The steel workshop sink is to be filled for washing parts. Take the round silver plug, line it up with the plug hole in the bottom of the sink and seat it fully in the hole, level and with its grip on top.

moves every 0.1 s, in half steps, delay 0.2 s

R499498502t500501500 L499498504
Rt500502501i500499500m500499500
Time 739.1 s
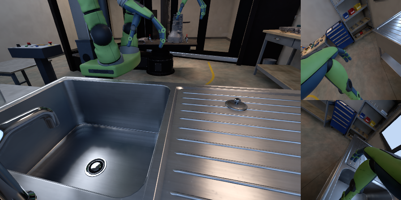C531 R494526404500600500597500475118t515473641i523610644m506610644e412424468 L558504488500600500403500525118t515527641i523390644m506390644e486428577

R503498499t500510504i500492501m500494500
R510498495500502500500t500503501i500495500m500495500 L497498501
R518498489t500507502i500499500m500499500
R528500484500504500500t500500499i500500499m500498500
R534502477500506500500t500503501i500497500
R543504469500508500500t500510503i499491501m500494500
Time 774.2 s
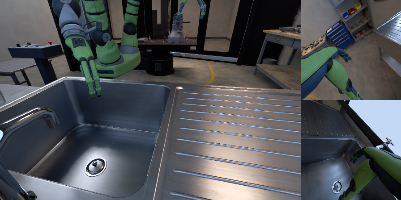C531 R451549359498600501543502410110t515478643i523603644m506603644e433428449 L558504488500600500403500525118t515527641i523390644m506390644e486428577

R510466514t500497499i500503500m500504500e520492531
R509474511t500496498i500505500m500505500e514494523
R506482508e505496516
R502488507t500497499
hold
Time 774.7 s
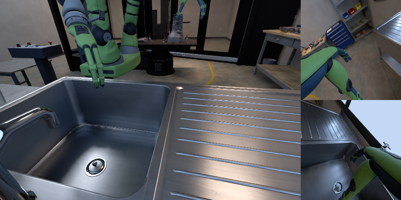C531 R454543361498600501543502410118t515474641i523609644m506610644e437426455 L558504488500600500403500525118t515527641i523390644m506390644e486428577

hold
hold
hold
hold
hold
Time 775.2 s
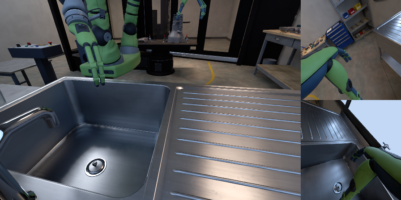C531 R454542362498600501543502410118t515472641i523610644m506610644e437426456 L558504488500600500403500525118t515527641i523390644m506390644e486428577

hold
hold
hold
hold
hold
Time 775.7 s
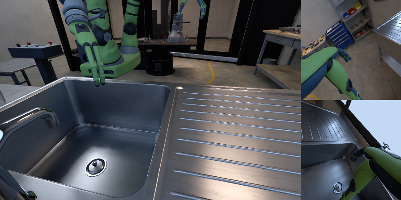C531 R454542362498600501543502410118t515472641i523610644m506610644e437426456 L558504488500600500403500525118t515527641i523390644m506390644e486428577

done
